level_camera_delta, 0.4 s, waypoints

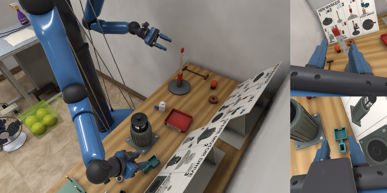R -72 726 330, 53 71 47, 66 0 -75, 42. L 81 557 926, 83 24 -51, -55 55 -63, 45. Base. Camera 855, -6 72 69, 100 8 0

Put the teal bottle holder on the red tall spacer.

R501570500500500500500 L501570500 B500500500
